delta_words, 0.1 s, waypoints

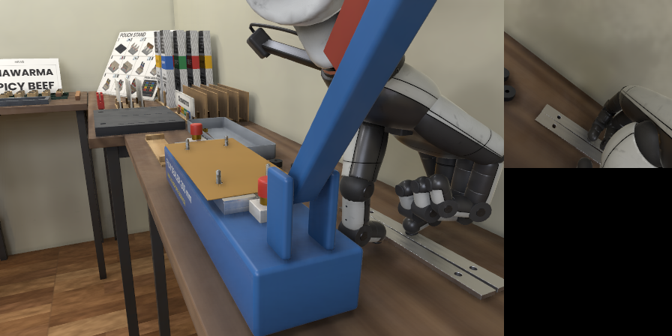R 154 200 366, 0 100 0, 92 0 40, 15, tips 24 41 154, 25 93 157, 9 62 105, -14 57 93, -30 55 85. Base. Camera 205, 0 31 95, 100 0 0

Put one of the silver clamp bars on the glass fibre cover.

R left 2 down 2 tipaway 0 open 1t500500500i500500500m500500500r500500501l501500499 B500500500
